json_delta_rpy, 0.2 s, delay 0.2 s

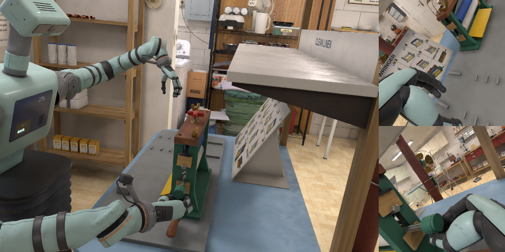R 638 -188 97, 2 98 -20, 100 -2 0, 10, tips 11 27 104, 14 50 105, 2 50 105. L 469 420 216, 0 0 -100, -86 51 0, 48, tips 13 -9 104, 18 -69 105, 4 -70 105. Base. Camera 745 -881 504, -13 94 -30, 98 16 8

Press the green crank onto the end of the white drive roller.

{"right": {"position": {"x": -0.4, "y": 3.5, "z": 0.1}, "rotation": {"roll": -0.3, "pitch": 0.1, "yaw": 0.0}, "grip": 0.00}}
